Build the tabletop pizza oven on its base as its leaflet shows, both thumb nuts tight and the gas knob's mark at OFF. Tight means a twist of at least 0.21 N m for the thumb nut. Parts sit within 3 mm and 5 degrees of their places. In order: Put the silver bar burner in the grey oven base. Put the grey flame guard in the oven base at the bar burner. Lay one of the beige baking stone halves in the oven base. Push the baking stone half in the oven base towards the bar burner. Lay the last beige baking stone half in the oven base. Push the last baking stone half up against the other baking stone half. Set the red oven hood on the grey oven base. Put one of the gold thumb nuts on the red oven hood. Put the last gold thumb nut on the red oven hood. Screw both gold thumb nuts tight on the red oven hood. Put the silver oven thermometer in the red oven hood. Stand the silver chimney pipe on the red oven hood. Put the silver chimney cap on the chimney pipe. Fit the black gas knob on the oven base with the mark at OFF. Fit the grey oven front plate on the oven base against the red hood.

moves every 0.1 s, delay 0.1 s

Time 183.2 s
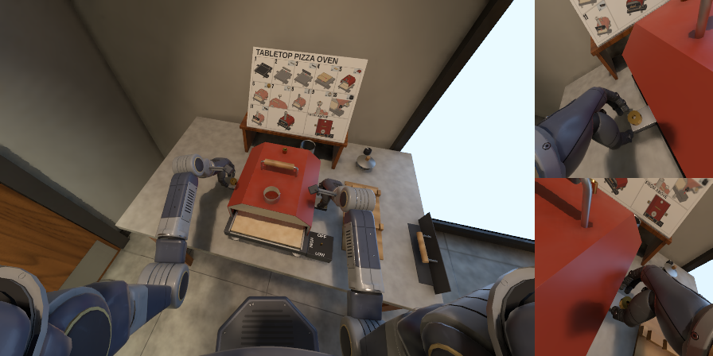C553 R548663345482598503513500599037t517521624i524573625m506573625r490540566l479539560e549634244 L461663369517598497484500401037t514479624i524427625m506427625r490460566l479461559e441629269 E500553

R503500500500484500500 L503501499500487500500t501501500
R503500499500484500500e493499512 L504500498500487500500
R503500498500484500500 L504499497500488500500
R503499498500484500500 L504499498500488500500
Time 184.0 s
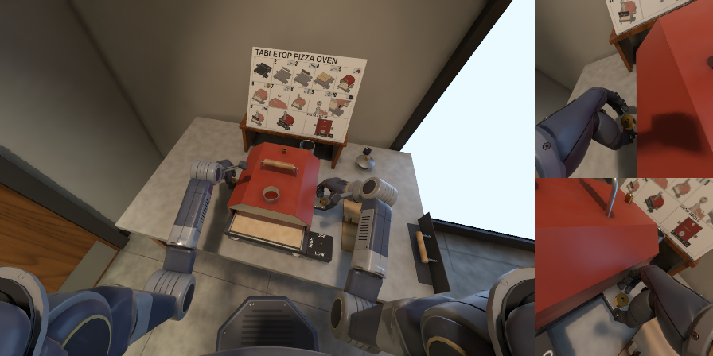C553 R551663344482598494468500595037t515520624i524573625m506573625r490540566l479539560e546633254 L465664368517598503518500402038t515480624i524427625m506427625r490460566l479461559e445631266 E500553

R501499499
R500499499500499500500 L500500499500499500500
hold
L500499499
hold
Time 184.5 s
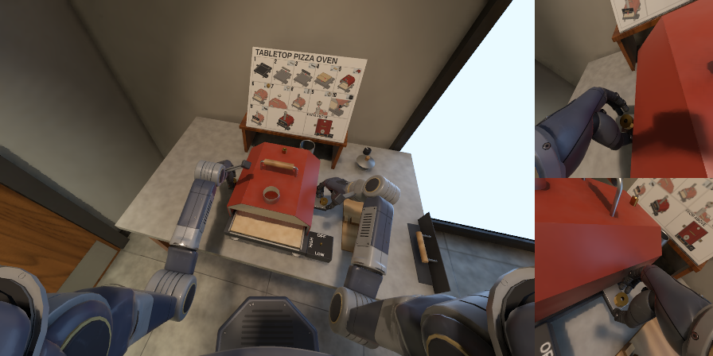C553 R551663344483598493464500593037t515520624i524573625m506573625r490540566l479539560e546633255 L465664368517599503521499402038t515480624i524427625m506427625r490460566l479461559e445631265 E500553

hold
hold
R500500500
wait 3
Lt500495500i500504500m500504500
hold
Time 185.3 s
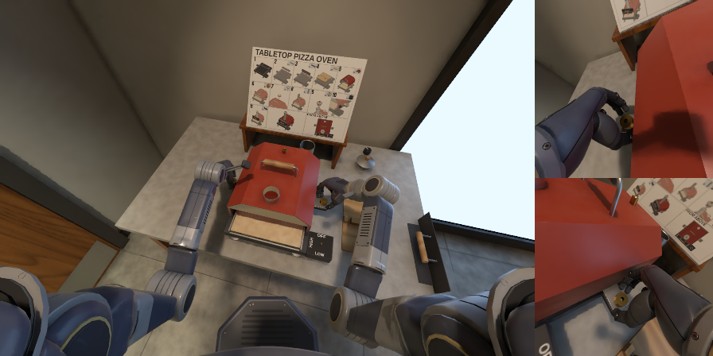C553 R551663344483598493464500593037t515520624i524573625m506573625r490540566l479539560e546633255 L465664368517599503521499402036t515479624i524427625m506428625r490460566l479461559e445631265 E500553

Li500504500m500504500
Lt500496500i500504500m500504500
L499500500i500504500m500504500
Lt500497500i500504500m500504500
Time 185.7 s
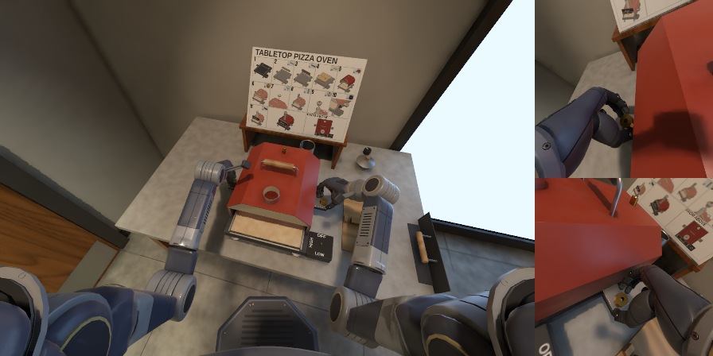C553 R551663344483598493464500593037t515520624i524573625m506573625r490540566l479539560e546633255 L465664368517599503521499402025t515474624i524434625m506434625r490460566l479461559e445631265 E500553

Lt500501500i500504500m500504500
L500499499i500504500m500504500
Li500504500m500504500
Lt500493499i500502500m500502500
Lt501481495i499507498m499507497r500499498l500499498
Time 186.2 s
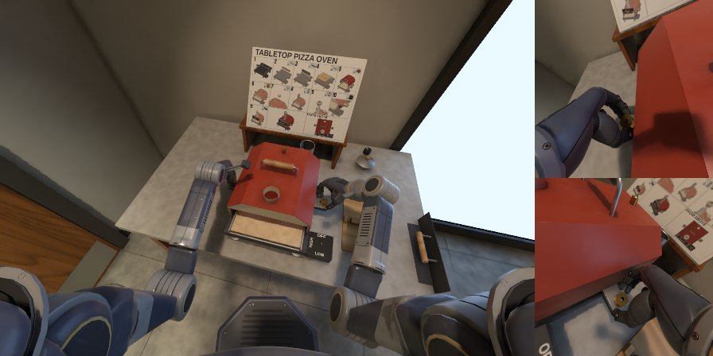C553 R551663344483598493464500593037t515520624i524573625m506573625r490540566l479539560e546633255 L465664368517599503521500402023t515475624i524437626m506437626r490460566l479461559e445631265 E500553

Lt503471490i498512495m499512494r500500497
Lt503470488i498514494m499514493r500500497l501500497
Lt503470489i497516494m500515493r500500497l501500498
Li497515495r500500497l501500498
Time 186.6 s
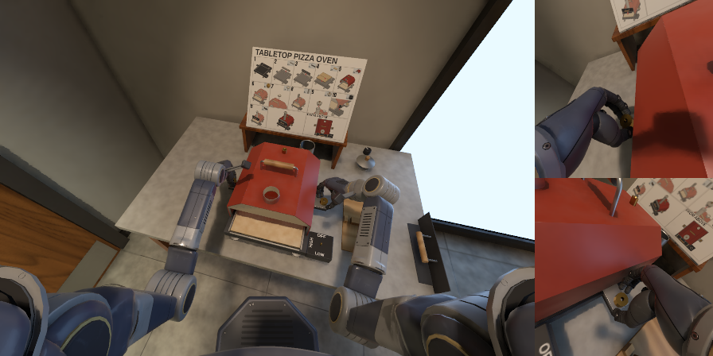C553 R551663344483598493464500593037t515520624i524573625m506573625r490540566l479539560e546633255 L465664368517599503521499402019t515471624i524437625m506438625r490460563l479461556e445631265 E500553

Lr500500497l500500498
Lr500500497l500500498
hold
Lr500499497l500499498
hold
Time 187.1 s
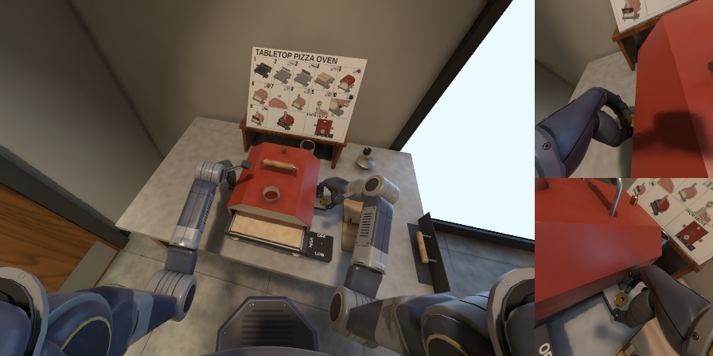C553 R551663344483598493464500593037t515520624i524573625m506573625r490540566l479539560e546633255 L465664368517599503521499402019t515472624i524437625m507438625r490460559l479460553e445631265 E500553

hold
Lr499499499l500499499
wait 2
R499499498t500505500i500496500m500495500 L500499500501507500500r500499499l500499499
L500499500501515500500
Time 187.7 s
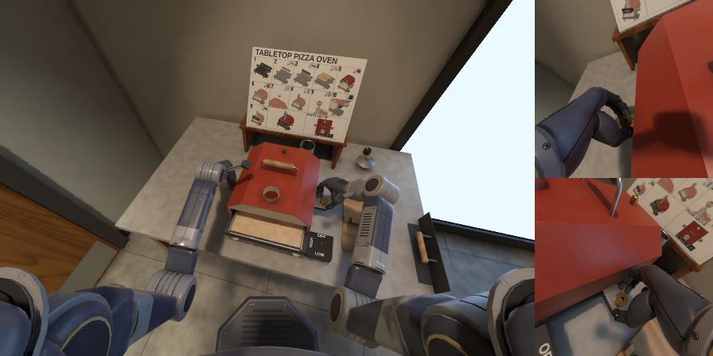C553 R551663344483598493464500593037t515521624i524573625m506573625r490540566l479539560e546633255 L465664368517599503519500402019t515472624i524437625m507438625r490458557l478459552e445631265 E500553

Ri500496500m500495500 L500499500500517500500
Rt500504500i500496500m500495500 L501499500500517499500
R500500499i500496500m500495500 L501499500500517499500t498470488m499512494r500499500
Rt500504500i500496500m500495500 L501498499500518500500
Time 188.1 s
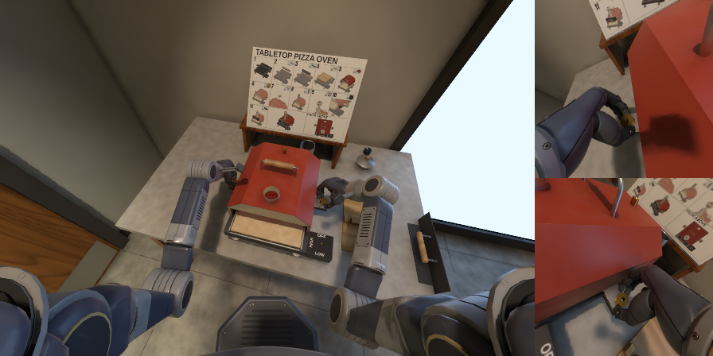C553 R551663344483598493464500593026t515526624i524567625m506566626r490540566l479539560e546633255 L465664368517598499494500400019t520472624i523437625m506440624r490458556l478458551e443630268 E500553

Rt500499500i500496500m500499499 L502498499500518500500
Ri500496500m500500499 L502498499500517500500t495470488m500511495
Ri500496500 L501498499501513500500
Ri500498500 L501498499501508500500t493470488
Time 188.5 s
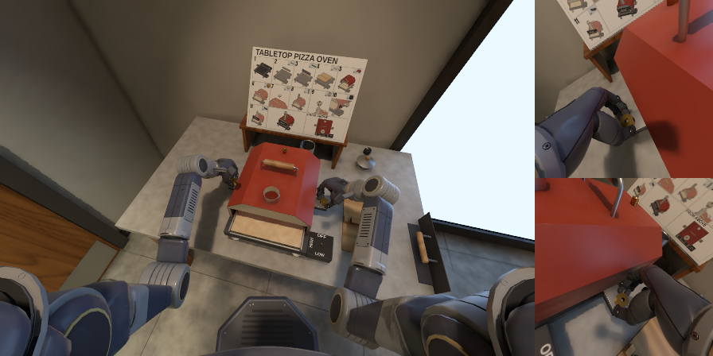C553 R551663344483598493464500593024t515525624i524563625m506565625r490540566l479539560e546633254 L465664368516599494468500405018t521472624i523437625m505440624r490457556l478458551e441628271 E500553

Rt501511498i499496499m500495499r500500499l500500499 L501498499500506500500
Rt502520495i499493497m500491497r500500497l500500497 L501499499500499500500
Rt502522494i498491497m499489496 Lt492470488i499517494
Rr500500497l501500497
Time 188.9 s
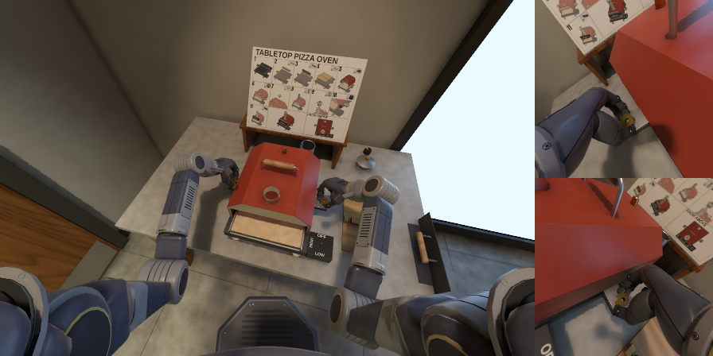C553 R551663344483598493464500593020t516528624i524562625m507565625r490540564l479539558e546633254 L465664368516599495467500405019t520472624i523436625m505440624r490457556l478458551e441628271 E500553

Rt501520494i498490497m499488496r500500497l501501497 Lt491470488
Rt501520493m500488495
R501499500500502500500t502524491i499488496m500486494r500500497l500500498 Lt496480494i498510497m500507497
R501499499500509500500t502527490i499487496m500486494l500500498 Lt506496499i499502499m500502499
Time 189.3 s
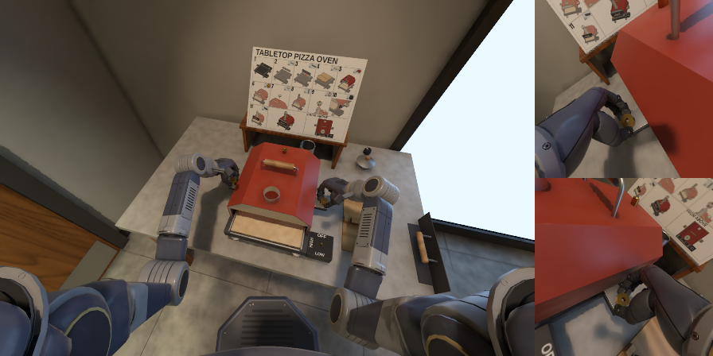C553 R551663344483598493465500594019t515528624i523561625m506564625r490540560l479540554e547633254 L465664368516599495468500405013t506467622i525437625m505441624r490457556l478458551e441628271 E500553

R501499499501515500500t502530488i498487495m499485493r500501497l500500498 Lt512506502i500499500m500498500
R501499499501517500500l500501498 Lt511506501i500497500m500496500
R501499500500517500500t505530488m499484493r500501498 Lt508505501i500497500m500495500
R502499500500517500500l500501499 Lt504505500i500495500m500492500r500500501l500500501
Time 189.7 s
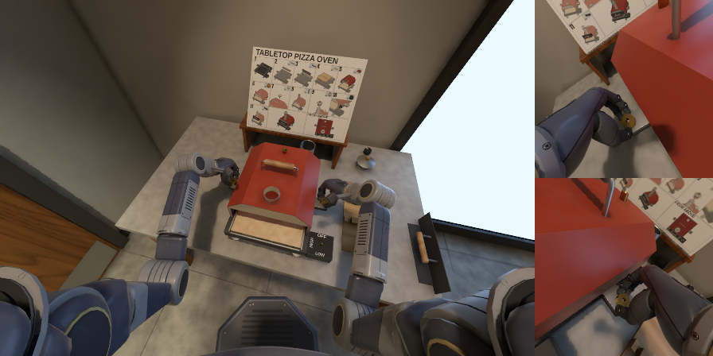C553 R551663344482598498488500599018t511529624i524559625m506565625r490541557l479540552e548634248 L465664368516599495467500406025t517475624i525434625m505437624r490457556l478458551e441628271 E500553

R502499500500518500500t508529489r499501499 Lt500507500i499493500m500488501r500502503l501502503
R502500500501518500500 Lt498504500m501491501r500501503l501503504
R503500500501517500500 Lr500502506l500501503
R503499499500512500500t509529489i498489496m499482492r500501499l500501500 Lt498500500m501500500l500501502
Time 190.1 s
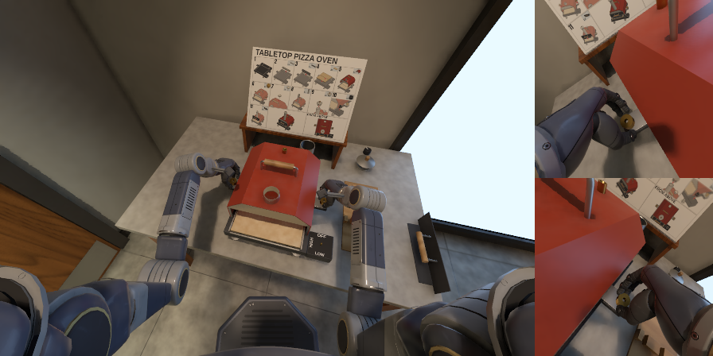C553 R550663345481598503513500599018t510529624i524559624m506565626r490542557l479541551e549634243 L465664368516599494467500406039t516480624i524427625m506426625r490459560l479460555e441628272 E500553

R503500499500508500500 Lr500500504l500500502
R503500500500507500500t512529489r500501499 L500499499r500500502
R502500500500507500500 Lr500500502l500500502
R502499500500507500500
